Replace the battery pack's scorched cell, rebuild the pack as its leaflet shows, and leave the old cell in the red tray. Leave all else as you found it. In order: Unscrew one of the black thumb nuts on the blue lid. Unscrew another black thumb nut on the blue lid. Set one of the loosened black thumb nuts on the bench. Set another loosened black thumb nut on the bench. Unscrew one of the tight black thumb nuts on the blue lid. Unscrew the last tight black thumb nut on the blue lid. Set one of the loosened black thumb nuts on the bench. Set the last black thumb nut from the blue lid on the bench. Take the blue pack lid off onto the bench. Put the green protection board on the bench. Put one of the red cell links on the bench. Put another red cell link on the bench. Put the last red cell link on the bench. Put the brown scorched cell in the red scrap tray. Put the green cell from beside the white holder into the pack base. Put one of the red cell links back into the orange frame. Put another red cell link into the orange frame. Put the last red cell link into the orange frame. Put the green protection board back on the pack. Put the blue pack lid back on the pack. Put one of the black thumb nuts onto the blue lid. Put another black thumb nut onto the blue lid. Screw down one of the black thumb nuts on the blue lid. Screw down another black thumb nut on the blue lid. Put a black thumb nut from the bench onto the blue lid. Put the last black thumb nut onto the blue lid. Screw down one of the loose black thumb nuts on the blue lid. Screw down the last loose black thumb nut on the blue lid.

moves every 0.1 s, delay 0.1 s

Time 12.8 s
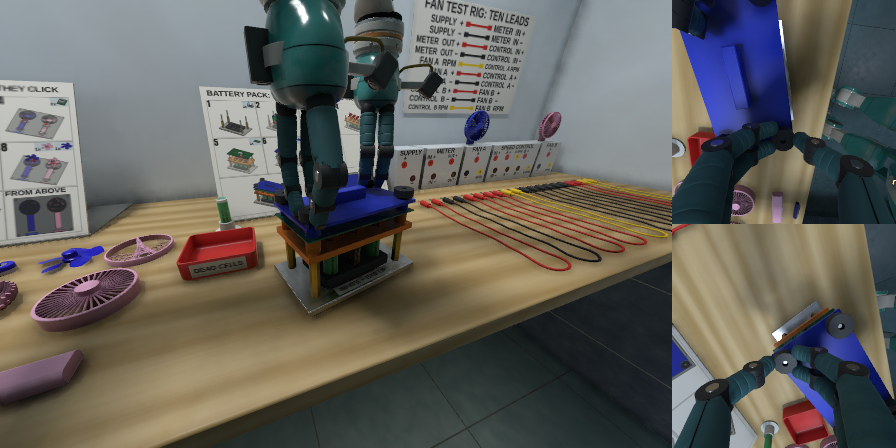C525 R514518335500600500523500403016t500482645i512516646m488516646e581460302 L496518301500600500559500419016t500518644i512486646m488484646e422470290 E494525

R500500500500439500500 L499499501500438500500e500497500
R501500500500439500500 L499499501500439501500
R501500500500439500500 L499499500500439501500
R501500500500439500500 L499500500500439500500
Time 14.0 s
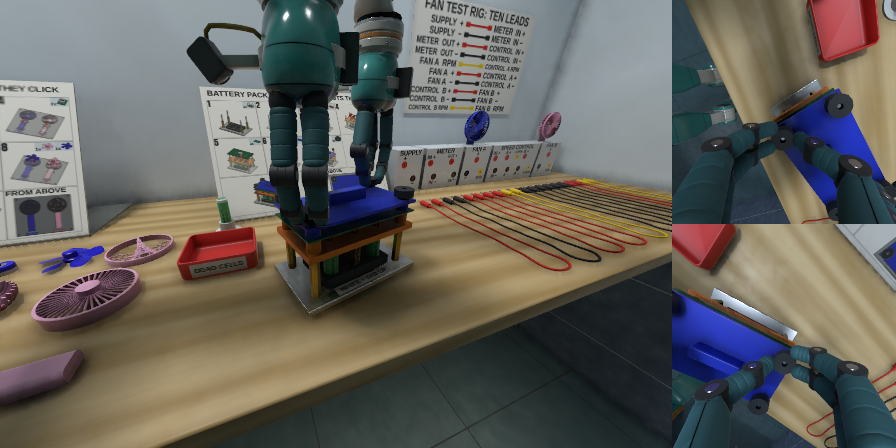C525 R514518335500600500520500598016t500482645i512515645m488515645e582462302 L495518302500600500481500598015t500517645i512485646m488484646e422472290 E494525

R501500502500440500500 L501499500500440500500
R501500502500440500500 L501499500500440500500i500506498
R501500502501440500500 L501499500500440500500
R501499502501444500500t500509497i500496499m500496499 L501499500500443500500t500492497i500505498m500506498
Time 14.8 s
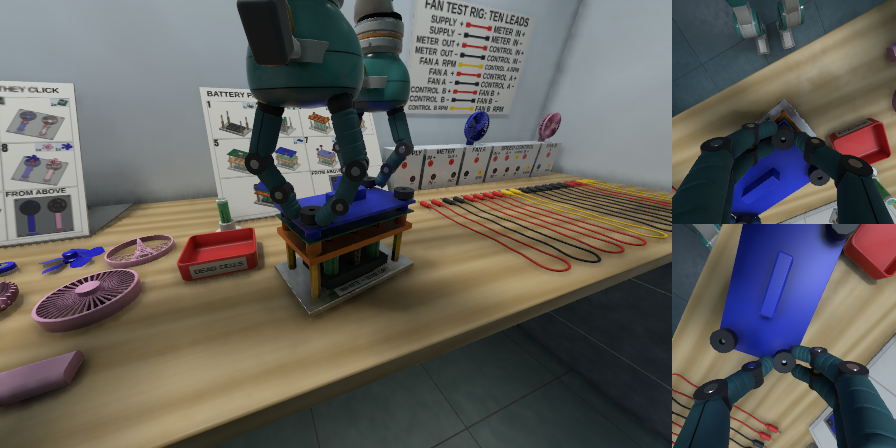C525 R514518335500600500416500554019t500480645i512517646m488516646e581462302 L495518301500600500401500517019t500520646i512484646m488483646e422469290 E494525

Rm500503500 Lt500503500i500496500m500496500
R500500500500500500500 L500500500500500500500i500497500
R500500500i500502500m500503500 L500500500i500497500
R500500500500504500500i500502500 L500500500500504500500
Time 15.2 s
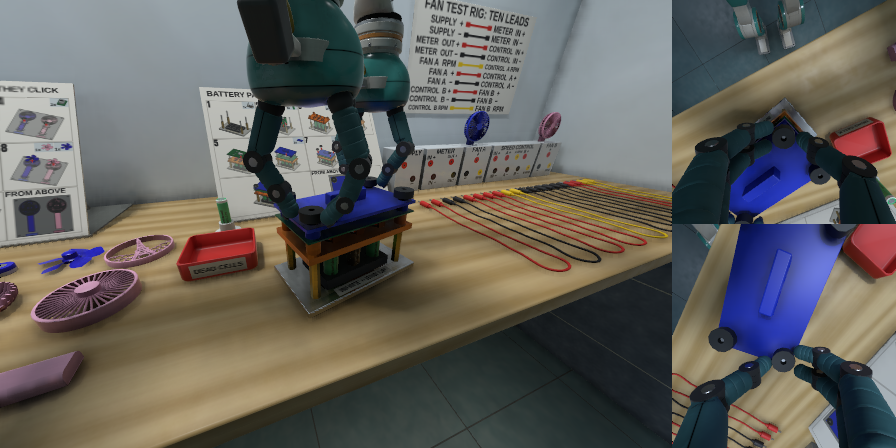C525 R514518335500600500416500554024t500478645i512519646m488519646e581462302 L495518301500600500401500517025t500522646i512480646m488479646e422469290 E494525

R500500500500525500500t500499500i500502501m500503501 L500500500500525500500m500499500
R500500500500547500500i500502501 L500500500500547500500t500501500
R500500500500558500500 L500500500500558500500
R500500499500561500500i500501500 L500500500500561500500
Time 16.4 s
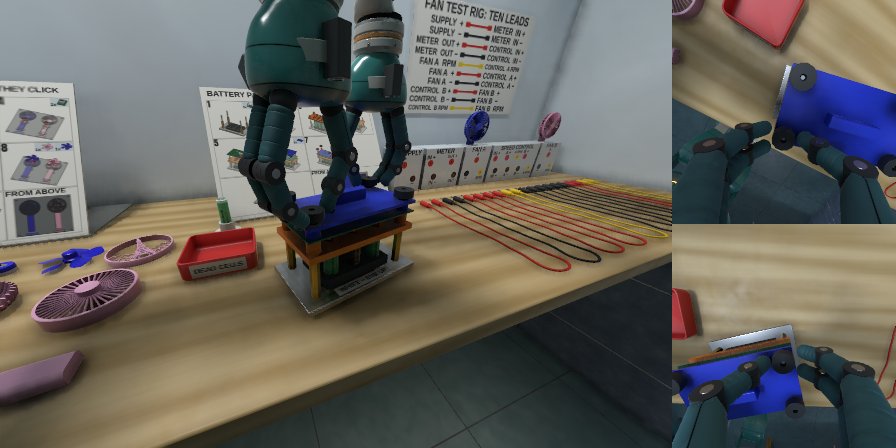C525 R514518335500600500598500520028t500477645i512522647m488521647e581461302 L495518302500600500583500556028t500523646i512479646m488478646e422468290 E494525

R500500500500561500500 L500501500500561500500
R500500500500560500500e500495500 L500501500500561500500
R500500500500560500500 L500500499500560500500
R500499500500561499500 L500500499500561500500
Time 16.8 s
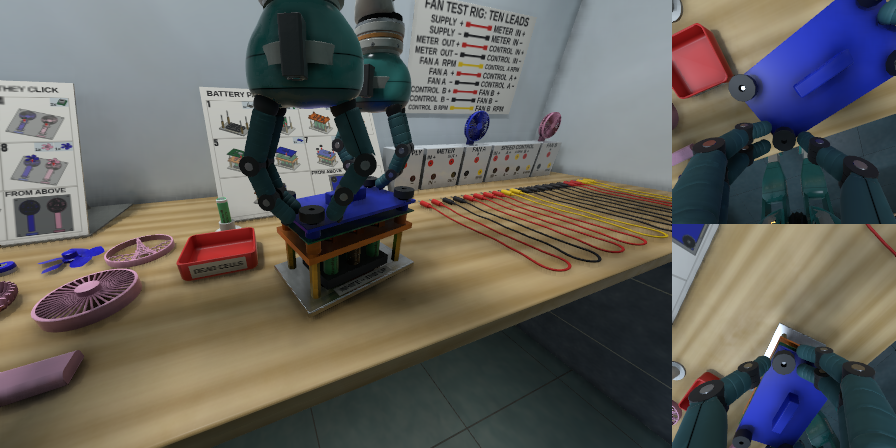C525 R514518335500600500576500436028t500477645i512522647m488521647e582460302 L495518302500600500596500470028t500523646i512479646m488478646e422468290 E494525

R500499500500561500500 L500500500500561500500
R500500500500560500500 L500500500500560499500
R500500500500561500500 L500500500500561499500
R500500500500561500500 L500500500500561500500
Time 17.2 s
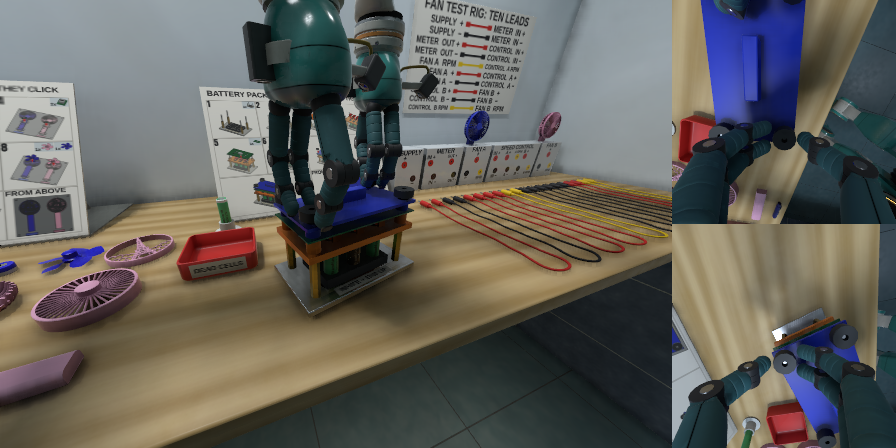C525 R514518335500600500497500400028t500477645i512522647m488521647e581459302 L495518302500600500536500407028t500523646i512479646m488478646e422468290 E494525

R500500500500560500500 L501500501500561500500
R500500500500561500500 L501500501500561500500
R500500500500561500500 L500500500500561500500
R500500500500561500500t500504500i500496500m500496500e501495499 L500499500500561500500t500495500i500503501m500503501
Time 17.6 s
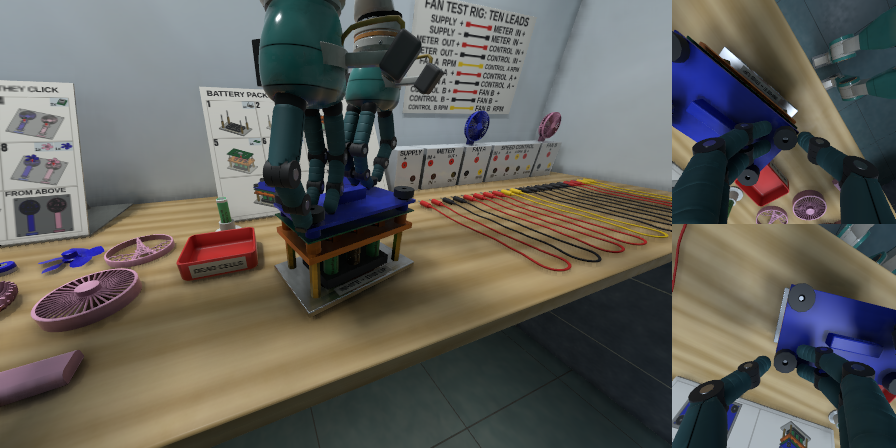C525 R514518335500600500420500440028t500477645i512522647m488521647e581459302 L496518302500600500449500414028t500523646i512479646m488478646e422468290 E494525

R500500500500561500500t500505500i500495500m500495500 L500499500500561500500t500494500i500504501m500504501
R500499500500556500500i500495500m500495500 L500500500500556499500i500504500m500505500
R500500500500536500500t500505500i500495500m500495500 L500500500500536499500t500501500i500506500m500506500
R500500500500514501500t500503499i500498499m500499499 L500500501500513500500t500496498i500502499m500503499
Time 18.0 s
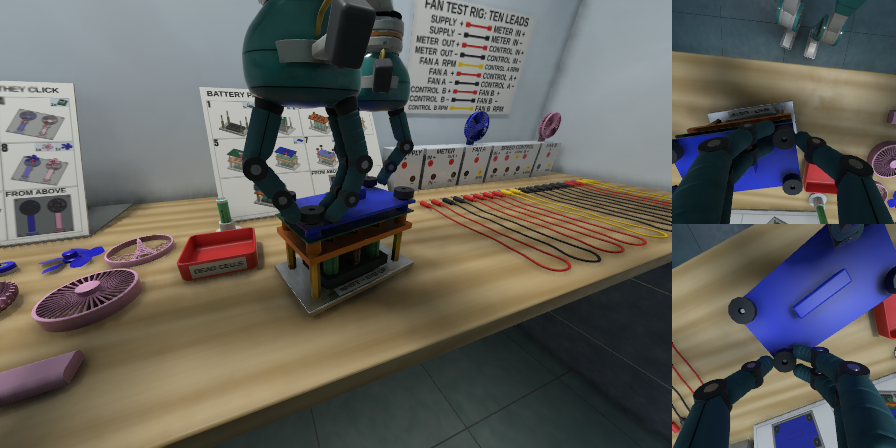C525 R514518335500600500401500511020t500480646i512517647m488517647e581458302 L495518301500600500404500472020t500520646i512483647m488483647e422468290 E494525

Rt500507497i500496498m500496498 Lt500491497i500504498m500504498
Rt500512495i500493497m500493497 Lt500489497i500504498m500504498
Rm500492497 Lt500489496i500505498m500505498
Ri500492498 Lt500489496i500506498m500506498
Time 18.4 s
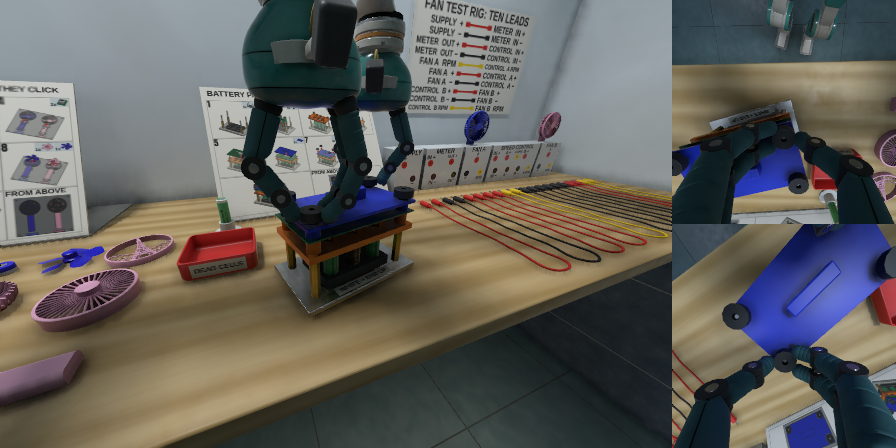C525 R514518335500600500401500513017t500482645i512516646m488516646e582458302 L495518302500600499404500473017t500519646i512485646m488484646e422468290 E494525

R499500500500496500500t500511496 L501499501500496500500t500488495m500507497
R499500500500475500500 L501499500500475500500i500507498
R499500500500452500500m500493498 L501499500500452500500m500506498
R500500500500441500500 L501499500501441500500
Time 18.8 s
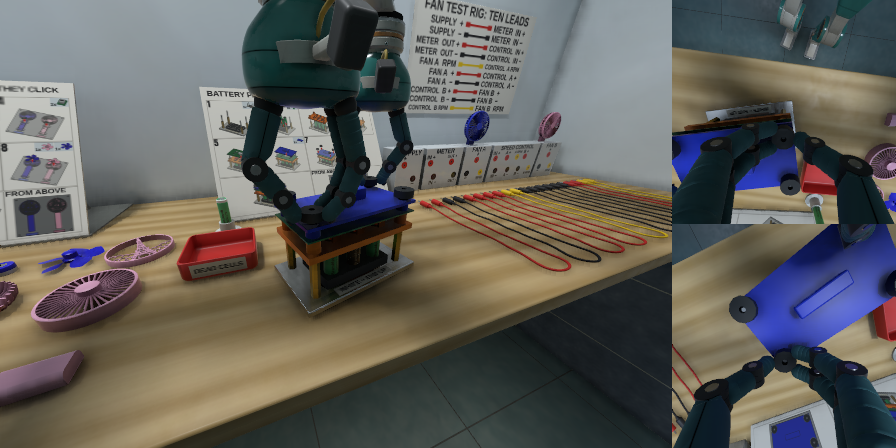C525 R514518335500600500403500477017t500482645i512516646m488515646e582458302 L495518301500600499419499442015t500518645i512485646m488486645e422468290 E494525

R500500499500439500500 L501499501501439500500
R500500499500439500500 L501499501500438500500e500497500
R500500500500440499500 L501499501500438500500
R501501500500440499500 L501499501500439500500
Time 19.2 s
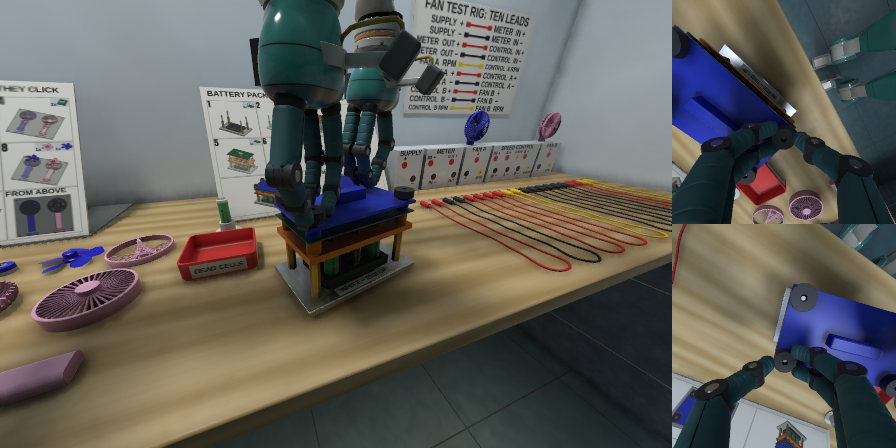C525 R514518335500600500457500410017t500482645i512516646m488515646e581459302 L495519301500600499494499400015t500518645i512486646m488486646e422467290 E494525

R501501499500439500500 L500499501501438500500
R501501500500439500500 L500499501500438500500
R502501500500439500500e501499500 L500499501500438500500
R502501501500439500500 L500499502500438500500
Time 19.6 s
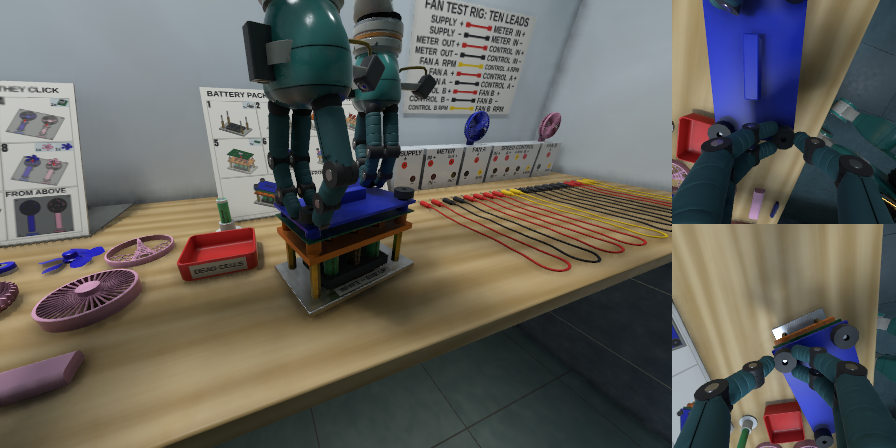C525 R514518335500600500544500410017t500482645i512516646m488515646e581460302 L495518301500600499575499433015t500518645i512485646m488486646e422468290 E494525

R502501501500440500500 L500499502500438500500
R502501502500439500500 L500499502500438501500
R502501502501439499500 L500499501500438501500
R502501502501440500500 L500500501500439500500
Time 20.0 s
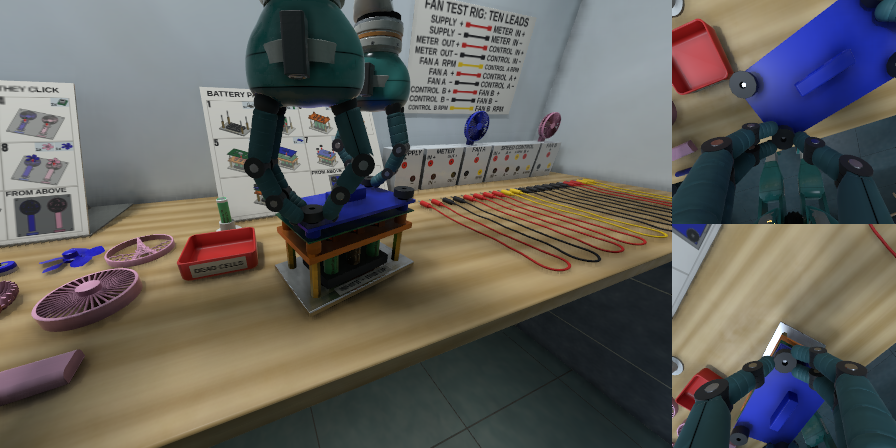C525 R514518335500600500598500479017t500482645i512516646m488515646e581461302 L496518302500600499598500518015t500518645i512485646m488485646e422468290 E494525

R502500502500440500500 L500500501500439500500
R502500503500440500500 L500500501500439500500
R501500503501440500500 L499500501500439501500
R501500503501440500500 L499500501500439501500
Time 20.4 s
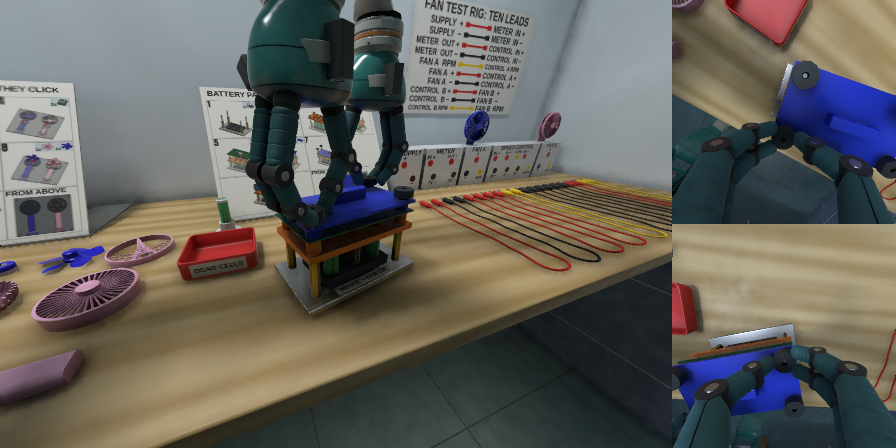C525 R514518335500600500577500563017t500481645i512515646m488515646e581461302 L496518302500600500547500588015t500518645i512485646m488485646e422468290 E494525

R501500502500440500500e500498500 L499500500500440500500
R500500502500440500500 L499500500500439500500
R500500503500440500500 L500500500500439500500
R500500502501439500500 L500500500500440500500
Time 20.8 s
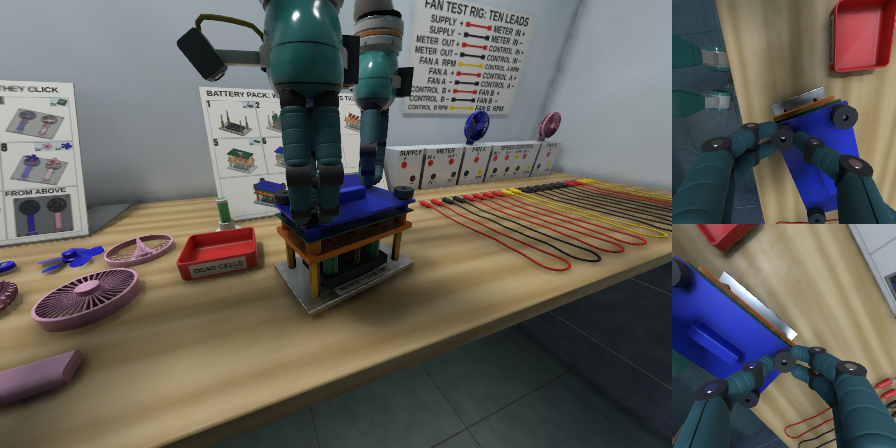C525 R514518335500600499499501600017t500481645i512515646m488515646e581461302 L495518302500600500460500592015t500518645i512485646m488485646e422469290 E494525

R500500502501439501500 L500500500500440500500
R500500502500440501500 L500500500499439500500e500497500
R500501502500444500500t500509497i500495498m500496499 L500499500500444500500t500492497i500505498m500504499
R500501501500464500500t500503499i500498499m500499499 L500499500500465500500t500497499i500502499m500501499
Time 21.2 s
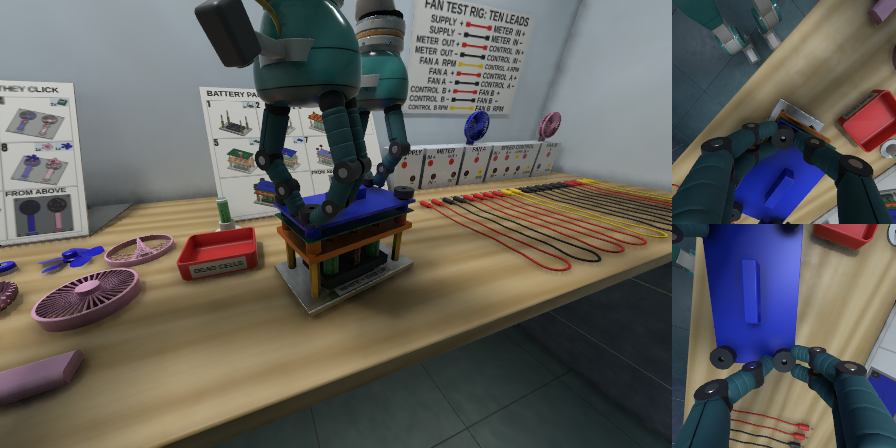C525 R514518335500600500423500564017t500481645i512515646m488515646e582462302 L495518302500600500404500529015t500518645i512485646m488485646e422468290 E494525

Rt500499500i500501500m500501500 L500500500500486500500t500501500i500499500m500499500
Rt500498500i500502500m500502500 Lt500502500i500498500m500498500
Rt500497500i500503500m500503500 Lt500503500i500497500m500497500
R500500501t500497500i500503500m500504500 Lt500503500i500497500m500497500
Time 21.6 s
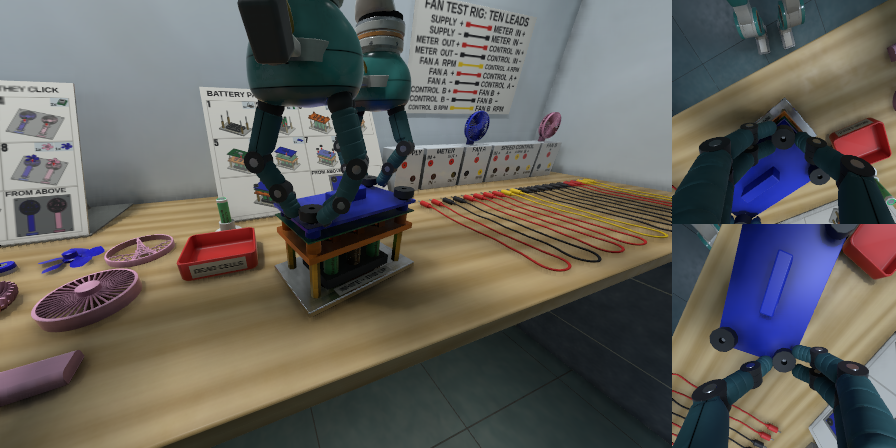C525 R514518335500600500416500554022t500479645i512518646m488517646e582462302 L495518302500600500401500517020t500520645i512483646m488483646e422468290 E494525

Rm500503500 Li500497500m500497500
Rt500499500i500503500m500503500 Lt500501500i500497500m500497500
R500500500500504500500m500503501 L500499500500504500500i500497500
R499500500500525500500i500502500 L501500500500525500500m500498500
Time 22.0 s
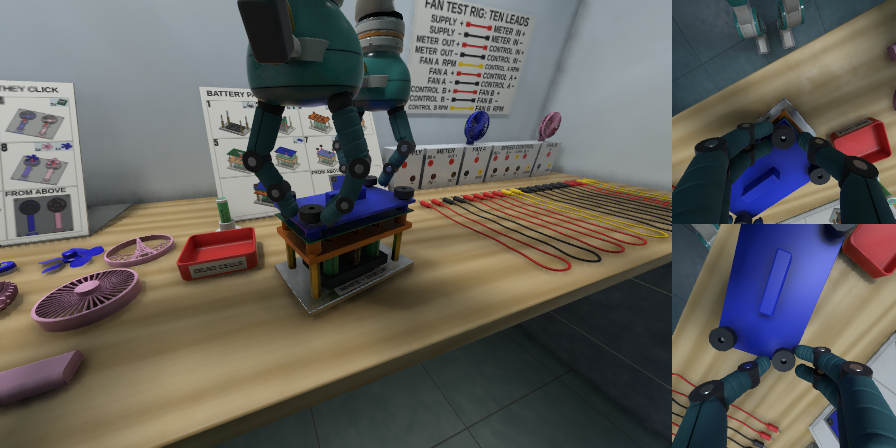C525 R514518335500600500417500556027t500477645i512521647m488520646e582462302 L495518302500600500402500519025t500522645i512480646m488480646e422468290 E494525

R499500500500547500500 L501500500500548500500
R500500500500558500500 L500500500500558500500t500501500
R500500500500560500500e500496500 L499499500500560500500
R500500500500560500500 L499500500500561500500
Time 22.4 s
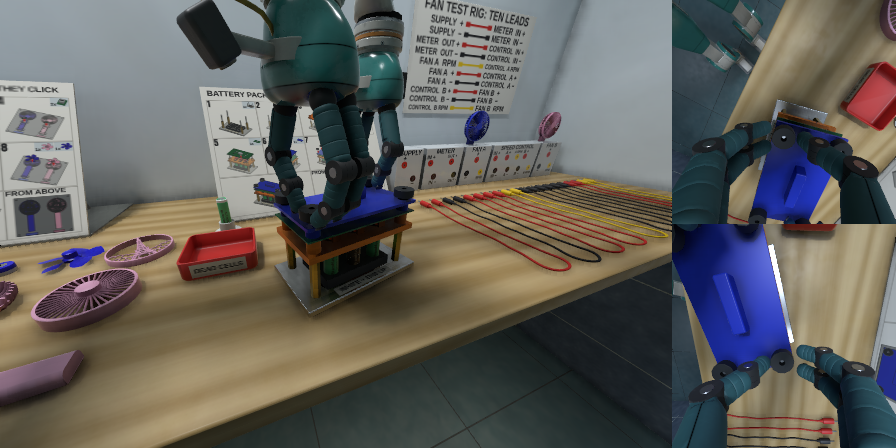C525 R514518335500600500480500598028t500476646i512522647m488522647e581462302 L495518302500600500443500582027t500523645i512478646m488479646e422468290 E494525

R501500500500561500500 L500500500500561500500
R500500500500561500500 L500500500500560499500
R500500500500561500500 L500500500500560499500
R499500500500560500500 L500501500500560500500
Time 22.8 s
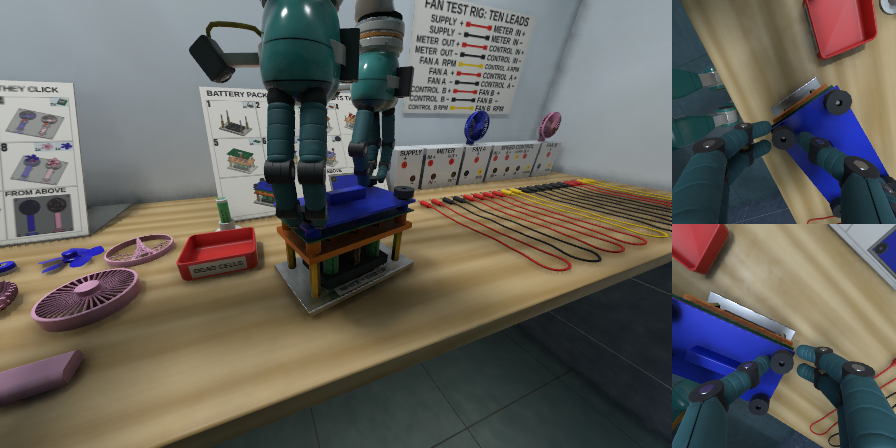C525 R514518335500600500565500576028t500476646i512522647m488522647e581461302 L495518302500600500529500596027t500523645i512478646m488479646e422468290 E494525

R500500499500560500500 L500501500500561500500
R500500499500561500500 L500500500500561500500
R501499500500561500500 L500499499500561500500
R500499500500561500500e500495500 L500499499500561500500
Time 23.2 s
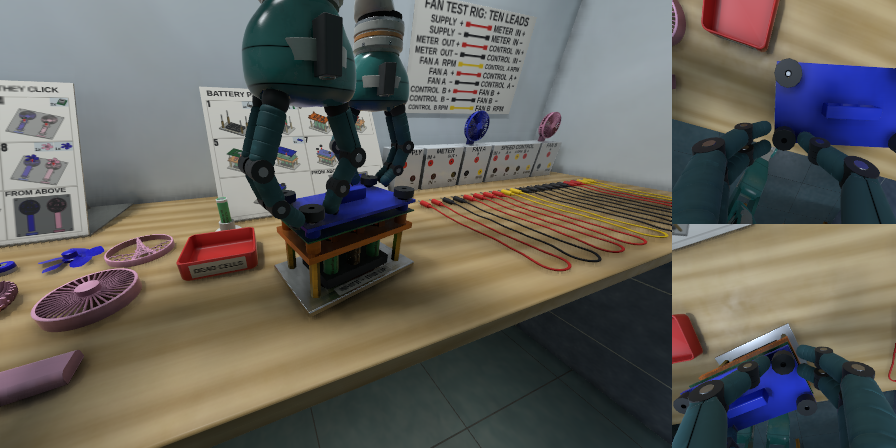C525 R514518335500600500600500497028t500476646i512522647m488522647e582461302 L495518301500600499593500536028t500523645i512478646m488479646e422468290 E494525

R500500501500560500500 L501500500500560499500
R500501501500561500500 L501500501500561499500
R500501500500561500500 L500500501500561500500
R500500500500561500500 L500500500500561500500
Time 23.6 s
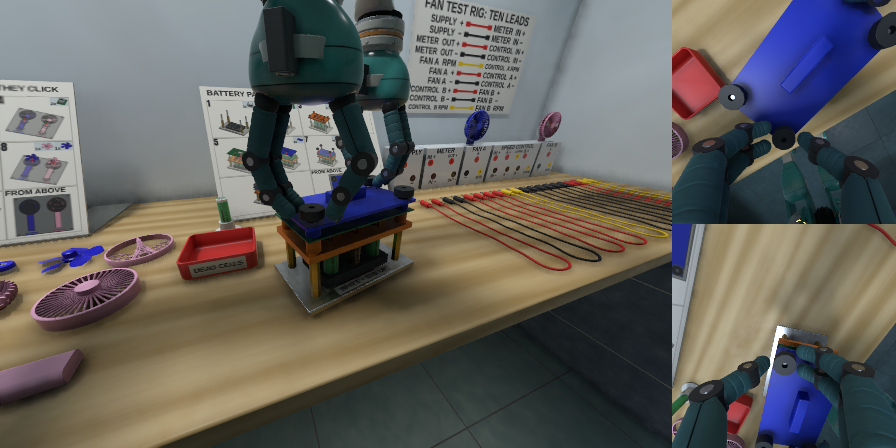C525 R514518335500600500560500420028t500476646i512522647m488522647e582460302 L495518302500600499586500449028t500523645i512478646m488479646e422467290 E494525

R500500500500560500500 L500500500500560500500
R500500500500560500500 L500500500500560499500
R500500500500560500500 L500500500500561499500
R500500500500560500500e498495500 L500500500500560500500
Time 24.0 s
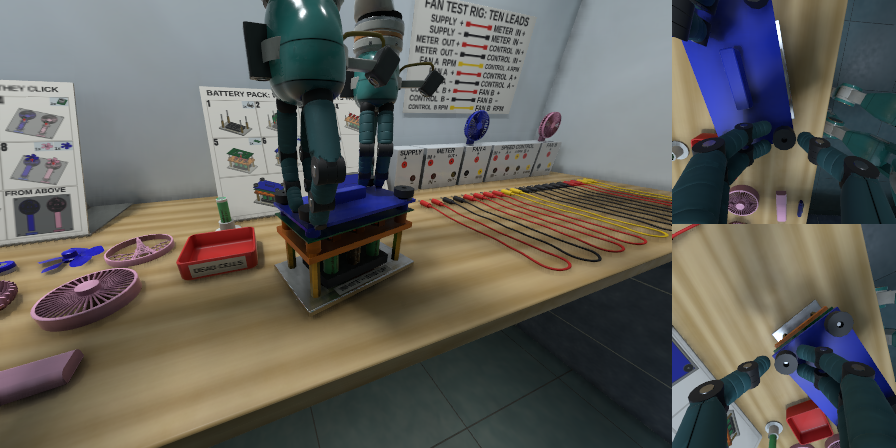C525 R514518335500600500475500403028t500476646i512522647m488522647e581459302 L495518302500600500514499401028t500523645i512478646m488479646e422468290 E494525

R500500500500560500500 L500500501500560500500
R500500500500561500500 L500500501500561500500
R500501500500561501500t500504500i500496500m500495500 L499501500500560500500t500496500i500503500m500503500
R499500500500561501500t500505500i500495500 L500500499500561499500t500495500i500504500
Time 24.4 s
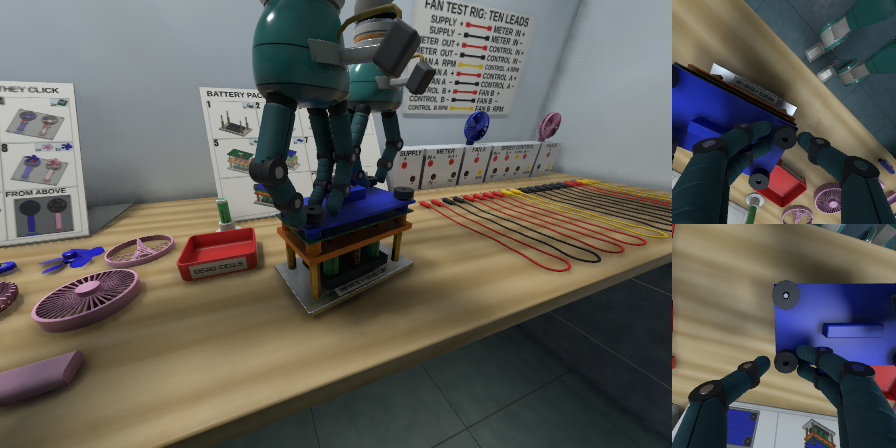C525 R514518335500600500408500460027t500477646i512521647m488521647e581458302 L495518302500600500431500427026t500523645i512479646m488479646e422467290 E494525

R500499500500556500500t500505500i500495500m500494500 L500500499500557499500t500495500m500503500
R500500500500535500500t500505500i500495500m500495500 L500500500500535500500t500501500i500504501m500503501
R500500500500509500500t500503499i500498499m500498499 L500500501500509500500t500501500i500504501m500503501
R500500501500477500500t500507497i500496498m500496498 L501500501500477500500i500504500m500504500
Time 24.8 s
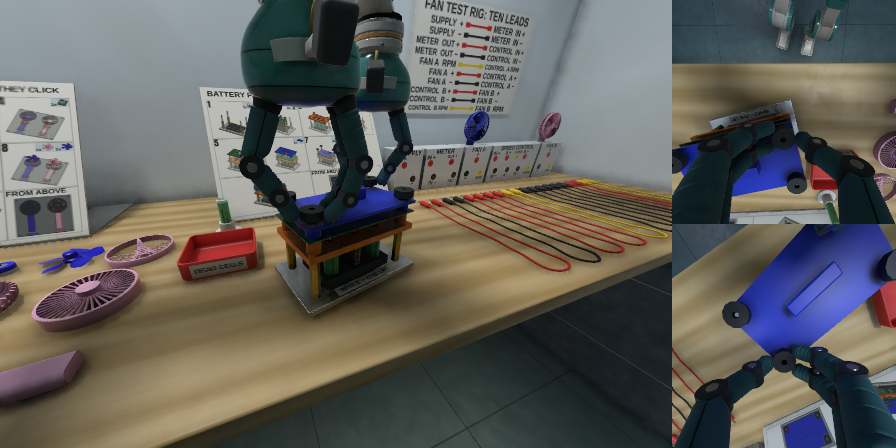C525 R514518335500600500401500510018t500481646i512517647m488515647e581458302 L495518302500600500404500471021t500521646i512483647m488483647e422467290 E494525

R499500501500453500500t500510496i500494497m500494497 L500500501500452500500t500496499i500502499m500501499
R499500500500442500500i500493497 L500500501500442501500t500491497i500504498m500503498
R499499500500443500500i500492498 L500501500500443500500t500487495i500506497m500506497
R499499500500464500500t500509497 L500501500500464500500t500488496i500507497m500506498
